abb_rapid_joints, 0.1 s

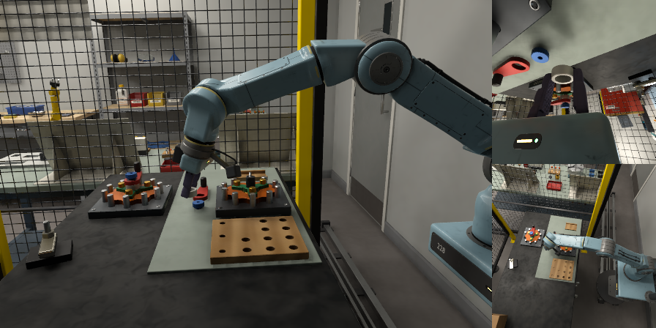R joints -6 52 -16 58 -6 62 -9, 776 -33 61, 30 -8 -95, 27 96 0, 30. Torso joints 587. Base. Camera 683 694 318, -5 -96 -27, -100 6 -3
MoveAbsJ [-5.8,52.3,-16.4,58.5,-5.7,62.0,-8.7], vmax, fine, tool0;
g_MoveTo 30.4;
Set_torso [587.1];
Set_base [0.0,0.0,0.0];

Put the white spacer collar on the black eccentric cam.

MoveAbsJ [-6.2,50.1,-17.0,61.7,-5.5,61.0,-7.7], vmax, fine, tool0;
g_MoveTo 0.2;
Set_base [0.0,0.2,0.0];
